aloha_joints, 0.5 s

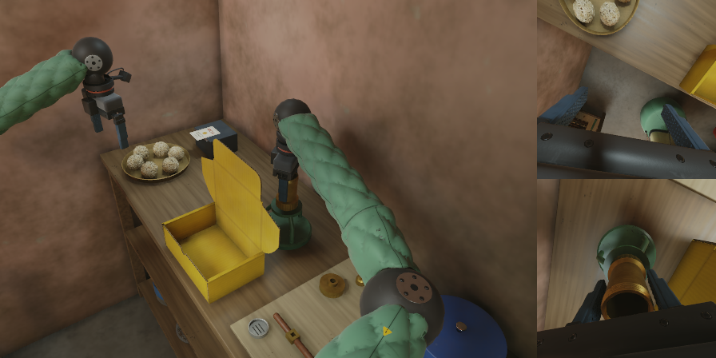R joints 90 2 -82 65 86 -97 -48, 886 200 146, 0 0 -100, -94 -34 0, 60. L joints 59 77 -36 107 90 -115 26, 641 602 248, 0 0 -100, 0 -100 0, 110. Torso joints 531. Base. Camera 208 -313 804, 61 52 -59, 66 -75 3
[1.034, 1.343, -0.623, 1.861, 1.570, -2.003, 0.460, 1.00, 1.571, 0.039, -1.436, 1.127, 1.507, -1.688, -0.838, 0.54, 0.531, 0.000, 0.000, 0.000]

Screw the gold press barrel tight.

[1.036, 1.340, -0.621, 1.860, 1.570, -2.008, 0.461, 1.00, 1.582, 0.039, -1.454, 1.124, 1.527, -1.679, -1.372, 0.18, 0.530, 0.000, 0.000, 0.000]
